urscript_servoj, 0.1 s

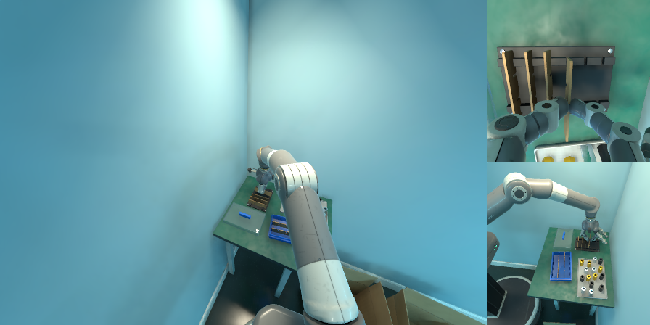R joints -26 57 -4 63 -17 65 14, 725 291 878, 8 -1 -100, 99 -14 8, 0, tips 0 -12 175, 30 116 164, 0 9 177, -30 113 167. Torso joints 755. Base. Camera 22 185 1637, 75 25 -62, 32 -95 0
servoj([-0.4624, 0.9989, -0.0639, 1.0997, -0.2984, 1.1428, 0.2492])
rq_move(255)
set_thumb([0.000, -0.012, 0.175])
set_index([0.030, 0.116, 0.164])
set_middle([0.000, 0.009, 0.177])
set_ring([-0.030, 0.113, 0.167])
set_torso([0.755])
set_base([0.000, 0.000, 0.0000])

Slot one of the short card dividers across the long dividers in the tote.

servoj([-0.4762, 0.8910, -0.1132, 1.2586, -0.2634, 1.0950, 0.4047])
set_thumb([0.000, -0.001, 0.170])
set_index([0.030, 0.109, 0.169])
set_middle([0.000, -0.007, 0.170])
set_ring([-0.030, 0.111, 0.169])
set_base([0.000, 0.000, 0.0004])
